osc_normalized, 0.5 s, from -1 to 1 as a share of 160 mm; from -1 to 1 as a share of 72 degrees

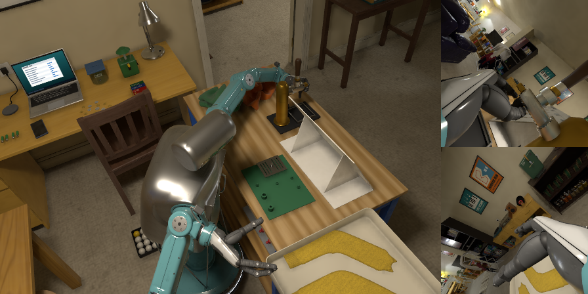R 408 -357 409, 93 37 0, 35 -89 -29, 96, tips 15 -12 123, 21 106 124, 4 106 125. L 484 565 164, 11 -98 15, -99 -11 0, 16, tips 15 -25 125, 15 -69 126, 6 -44 74. Base. Camera 461 -762 1223, -20 65 -73, 98 18 -11

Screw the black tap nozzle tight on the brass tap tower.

[0.000, 0.000, 0.000, 0.000, 0.000, 0.000, -1.00, 0.000, 0.000, 0.000, 0.000, 0.000, 0.000, 0.000, 0.000, 0.000, -0.003, 0.000, 0.002, 0.000, 0.000, 0.048, 1.00, 0.006, -0.061, -0.023, 0.015, 0.070, -0.023, 0.001, -0.004, -0.016, 0.000, 0.000, 0.000]
